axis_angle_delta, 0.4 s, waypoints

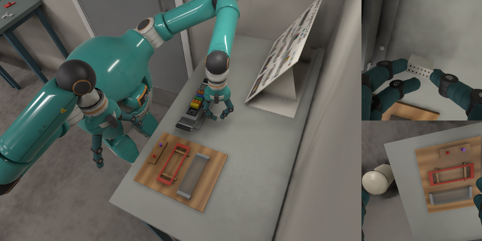R 372 -233 260, 0 0 -100, 0 100 0, 126, tips 0 -75 146, 12 74 147, -12 74 147. L 468 103 56, 2 -10 -99, 89 45 -3, 17, tips 0 18 145, 12 -24 148, -12 -9 142. Base. Camera 785 -373 793, -45 42 -79, 80 58 -15

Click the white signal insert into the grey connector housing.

right position: 0.0 0.0 0.0
left position: -6.2 -1.6 3.8; rotation: 0.99 -0.05 -0.09 9.8; gripper: 0.2; thumb: 0.0 -1.3 -0.5; index: 0.0 2.1 -0.6; middle: 0.0 0.1 0.0
